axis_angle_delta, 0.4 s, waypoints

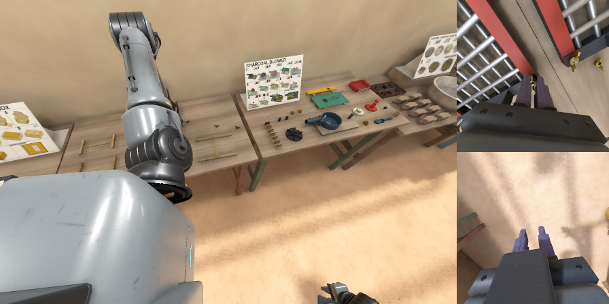R 554 -129 771, 0 0 -100, 0 -100 0, 24. L -83 679 877, 1 0 -100, 54 84 1, 13. Base. Head 85 58. Camera 166 69 1606, 5 53 -85, 100 -9 0

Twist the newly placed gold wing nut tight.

right position: 0.0 -0.1 0.0
left position: 0.0 -0.1 0.0; rotation: 0.00 0.01 -1.00 48.3; gripper: 0.0
base: 0.0 0.0 0.0
